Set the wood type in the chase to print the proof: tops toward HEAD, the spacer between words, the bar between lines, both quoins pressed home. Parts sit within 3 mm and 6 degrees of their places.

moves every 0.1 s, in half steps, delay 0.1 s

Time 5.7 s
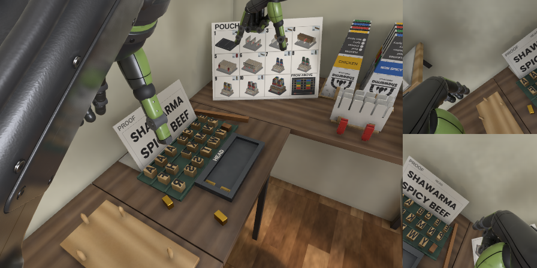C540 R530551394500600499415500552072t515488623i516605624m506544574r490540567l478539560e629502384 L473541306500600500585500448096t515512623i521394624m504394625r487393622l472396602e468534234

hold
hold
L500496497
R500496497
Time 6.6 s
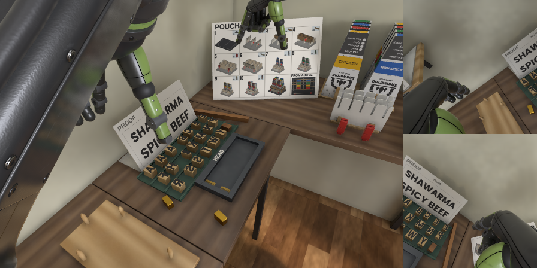C540 R532551396499600498416500554072t515488623i516605624m506544574r490540567l478539560e630503385 L473541306500600500585500448096t515512623i521394624m504394625r487393622l472396602e468533233

R532520536493514507500
R533528540490516506500
R534538542488518508500
R532548536488518508500e532570515
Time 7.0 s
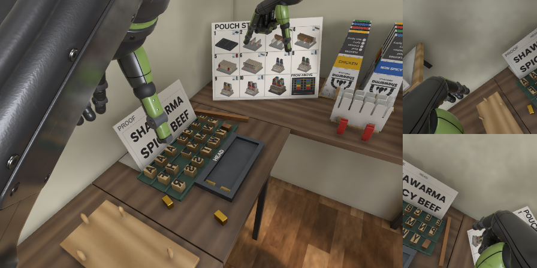C540 R538556404494600493422500562072t515488623i516605624m506544574r490540567l478539560e637512387 L473541306500600500585500448096t515512623i521394624m504394625r487393622l472396602e468533233

R525560528485516508500e526576514
R514570519483512507500e517588517
R501578507481510506500e502598520
R488584495483508505500e490602522
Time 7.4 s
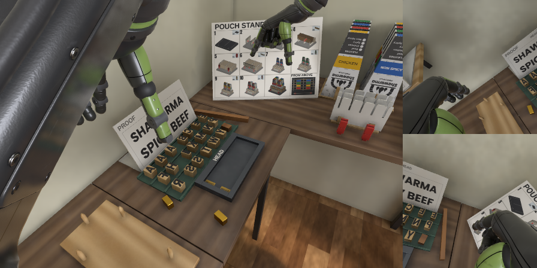C540 R543569411486597482430503571072t515488623i516605624m506544574r490540567l478539560e643530391 L473541306500600500585500448096t515512623i521394624m504394625r487393622l472396602e468533233

R475590487484506500500e475606523
R462588478489502496500e461604519
R447582464490498495500e441596518
R432576451495494494500e425590515
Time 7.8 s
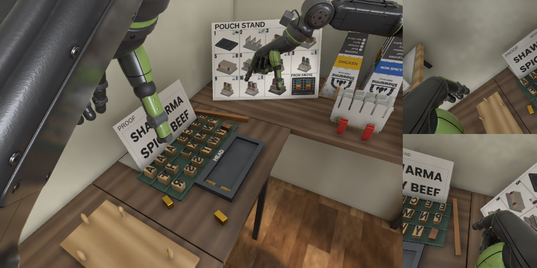C540 R537589409484594471433511573072t515488623i516605624m506544574r490540567l478539560e637553395 L473541306500600500585500448096t515512623i521394624m504394625r487393622l472396602e468533233

R419564438499490493500e413578513
R412550428503488495500e403564508
R410536422507486496500e399550504
R410524417510484496500e392538499
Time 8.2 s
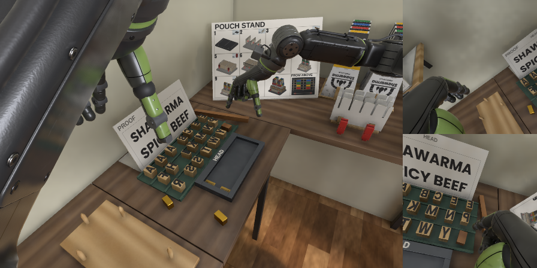C540 R521604396491594468428516568072t515488623i516605624m506544574r490540567l478539560e619570398 L473541306500600500585500448096t515512623i521394624m504394625r487393622l472396602e468533233

R414512415516482497500e391524495
R419502417520482498500e394512492
R426494419521482500500e400502490
R437486425520484501500e410494486
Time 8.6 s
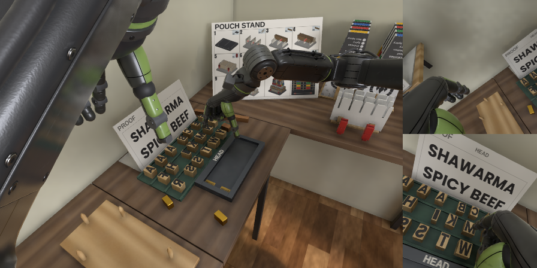C540 R502608379497597478420511559072t515488623i516605624m506544574r490540567l478539560e595576397 L473541306500600500585500448096t515512623i521394624m504394625r487393622l472396602e468533233

R446482433521486503500e419488484
R453482440520488504500e429486483
R462484451517490504500e440486484
R473484460514492504500e451486484
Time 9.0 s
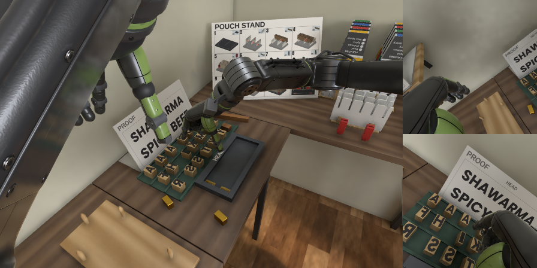C540 R489605365498600493414502551072t515488623i516605624m506544574r490540567l478539560e577574393 L473541306500600500585500448096t515512623i521394624m504394625r487393622l472396602e468533233

R482488471511494504500e465488488
R488490481507496502500
R495494491504498502500
hold
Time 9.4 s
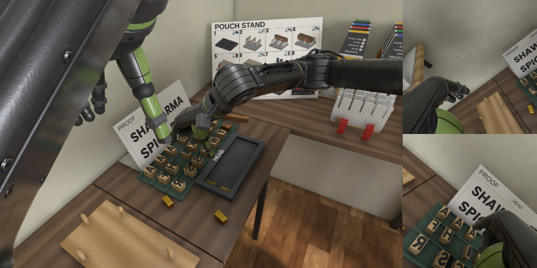C540 R484603358496600501412496547072t515488623i516605624m506544574r490540567l478539560e570571391 L473541306500600500585500448096t515512623i521394624m504394625r487393622l472396602e468533233

hold
hold
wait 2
R504496499
hold
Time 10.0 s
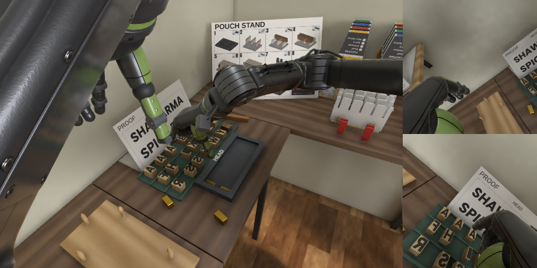C540 R484603358495600502412495547072t515488623i516605624m506544574r490540567l478539560e569571391 L473541306500600500585500448096t515512623i521394624m504394625r487393622l472396602e468533233

hold
hold
R497516497t500511501i499489501
R492536494
R492552494t500513501i500487501
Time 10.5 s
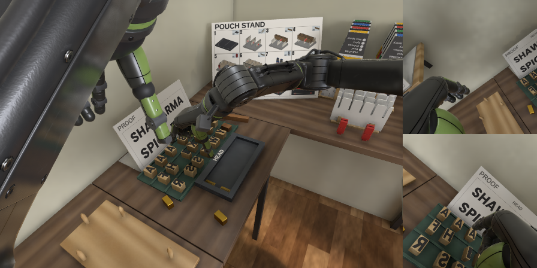C540 R484605358496600502412495547063t515493624i515599625m506544574r490540567l478539560e569573390 L473541306500600500585500448096t515512623i521394624m504394625r487393622l472396602e468533233

R495554494500500500500t500512500i500487500
R498544494t500513500i500487500
R500528497t500512500i500488500
R500512500t500512500i500488500
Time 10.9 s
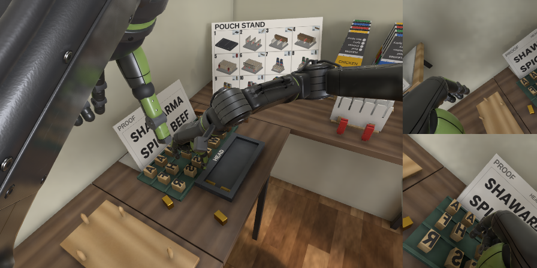C540 R482616357496600502412496547039t515509624i515583625m506544574r490540567l478539560e570578388 L473541306500600500585500448096t515512623i521394624m504394625r487393622l472396602e468533233

Rt500511500i500493500
Rt500509500i500495500
Rt500501500i500496500r500500499
Rt501514497i502480496m500500498r500500497l501500498
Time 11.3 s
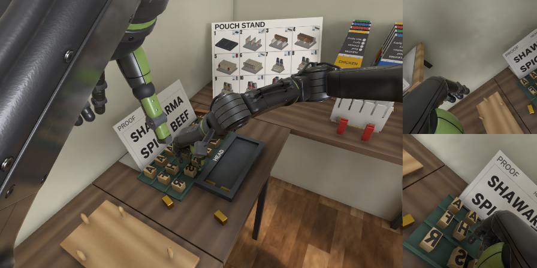C540 R482617357496600502412495547024t515520624i515575625m506544574r490540567l478539560e570578388 L473541306500600500585500448096t515512623i521394624m504394625r487393622l472396602e468533233

R501498499t501506499i501493499m500500499r500500499l501500499
R501506499t500499500i500502500m500500501l501500500
R500516500t499494501r500500501l500500501
R500520500i499506501m500500501r500500501
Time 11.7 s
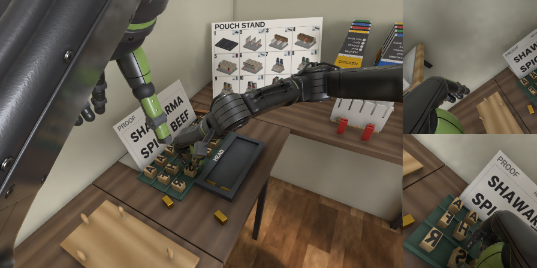C540 R482617357496600502412495547012t516527623i516565624m506544573r490540565l479539559e570579388 L473541306500600500585500448096t515512623i521394624m504394625r487393622l472396602e468533233

R500518500
R500510500
hold
hold
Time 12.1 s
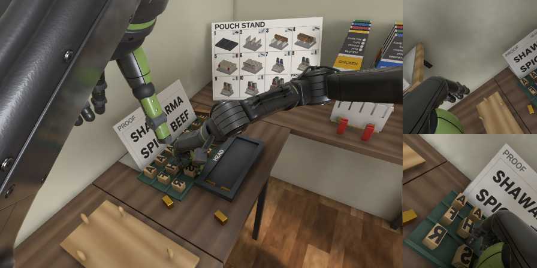C540 R482621357496600502412495547020t515522624i515571625m506544574r490540566l479539559e570580387 L473541306500600500585500448096t515512623i521394624m504394625r487393622l472396602e468533233

Rt500502500i499499500
Rt500504500i499496500
Rt500504500i500496500
Rt500504500i500496500
Rt500503500i500495500
R501486499t500503499i500495499
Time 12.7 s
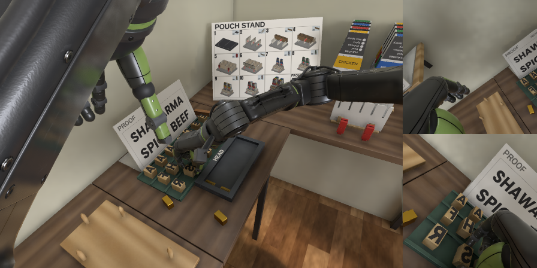C540 R482621357496600502412495547015t515525624i515569625m506543574r490540566l479539559e570580387 L473541306500600500585500448096t515512623i521394624m504394625r487393622l472396602e468533233

R503468497t501510498i502489497m500500497r500500497l500500498e493480507
R504458502t502516496i503484495l501500497
R508460506m500500497r500500497
R522468515500502500500t502518495m500500497r500500497l501501497
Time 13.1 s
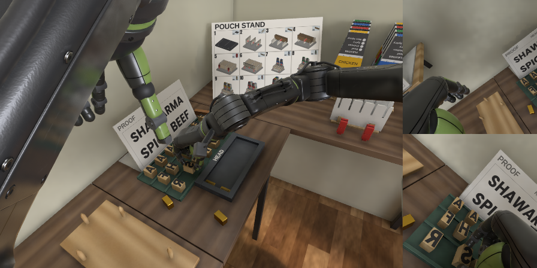C540 R482616357496600502412495547014t515526624i516566625m506544572r490540564l479539558e570577388 L473541306500600500585500448096t515512623i521394624m504394625r487393622l472396602e468533233

R541478528t501517495i501485495m500500497r500500497
R560484540500502500500m500500497l500500498
R573488553m500500497r500500497l500500498
R577492557499502499500
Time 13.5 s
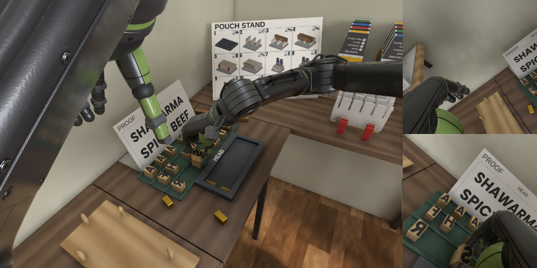C540 R490611363496600502412495548013t515527624i515566625m506544569r490540561l479540555e578575393 L473541306500600500585500448096t515512623i521394624m504394625r487393622l472396602e468533233

R579496556499504499500m500500497r500501497l500501498
R579500553e592472520
R577504554500502500500m500500497r500501498l500501498e595466514
R568510549500502500500
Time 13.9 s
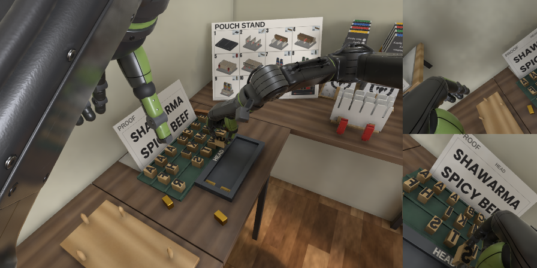C540 R507611376496600501413496550013t515527624i515566625m506544565r490541558l478541553e598570399 L473541306500600500585500448096t515512623i521394624m504394625r487393622l472396602e468533233

R558514542500502500500
R541518528500502500500m500501499r500501499l500501499
R523520514
R510516505501502499500
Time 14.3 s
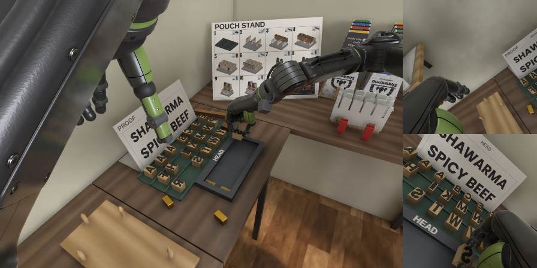C540 R519614385496600502414495551013t515527624i515566625m506544563r490541557l478541551e615565400 L473541306500600500585500448096t515512623i521394624m504394625r487393622l472396602e468533233

Rm500501500r499501499
hold
hold
hold
hold
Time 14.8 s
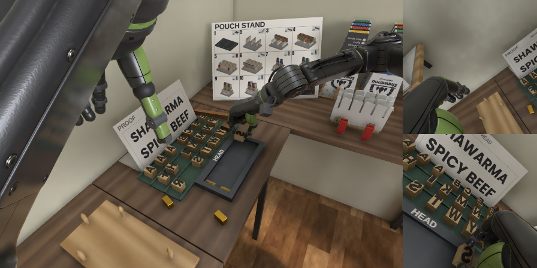C540 R520616386496600502415496552014t515527624i515566625m506545563r490543556l478542551e616565400 L473541306500600500585500448096t515512623i521394624m504394625r487393622l472396602e468533233

R500496497
R499496496
hold
hold
R501508501
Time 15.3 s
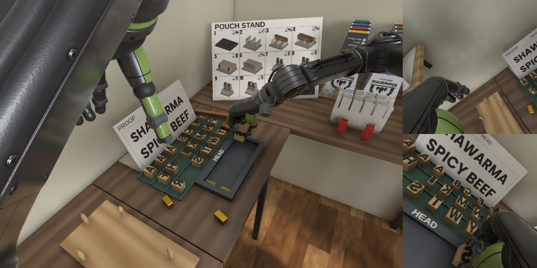C540 R520616386496600502415496552014t515527624i515566625m506545563r490543556l478542551e616566400 L473541306500600500585500448096t515512623i521394624m504394625r487393622l472396602e468533233

R502516506
R504518507
R502514506
R501510504
